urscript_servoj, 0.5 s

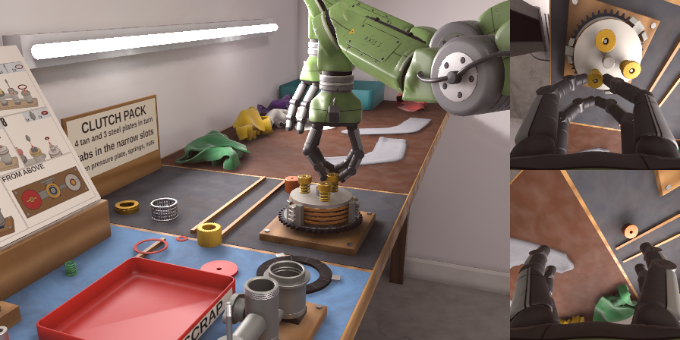R joints 23 -32 81 62 123 145 49, 416 -337 141, 0 0 -100, 63 78 0, 126, tips 18 -74 147, 18 74 146, -18 74 146, -18 -74 147. L joints -47 -20 73 53 49 -133 -80, 354 -97 101, 0 1 -100, 100 6 0, 17, tips 19 16 146, 18 -17 146, -18 -5 141, -18 5 141. Torso joints 774. Base. Camera 247 833 391, 25 -92 -29, -96 -26 -1
servoj([0.3929, -0.5522, 1.4211, 1.0738, 2.1397, 2.5236, 0.8551]) # right
rq_move(0) # right
set_thumb([0.018, -0.074, 0.147]) # right
set_index([0.018, 0.074, 0.146]) # right
set_middle([-0.018, 0.074, 0.146]) # right
set_ring([-0.018, -0.074, 0.147]) # right
servoj([-0.8259, -0.3534, 1.2689, 0.9178, 0.8507, -2.3213, -1.4015]) # left
rq_move(221) # left
set_thumb([0.019, 0.016, 0.146]) # left
set_index([0.018, -0.017, 0.146]) # left
set_middle([-0.018, -0.005, 0.141]) # left
set_ring([-0.018, 0.005, 0.141]) # left
set_torso([0.774])
set_base([0.000, 0.000, 0.0000])

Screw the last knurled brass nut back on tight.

servoj([0.3929, -0.5544, 1.4218, 1.0757, 2.1398, 2.5236, 0.8551]) # right
set_middle([-0.018, 0.073, 0.147]) # right
servoj([-0.8390, -0.3666, 1.1357, 1.1348, 0.9481, -2.4526, -2.4492]) # left
rq_move(251) # left
set_thumb([0.019, -0.006, 0.135]) # left
set_index([0.018, 0.014, 0.131]) # left
set_middle([-0.018, 0.011, 0.133]) # left
set_ring([-0.018, -0.011, 0.133]) # left
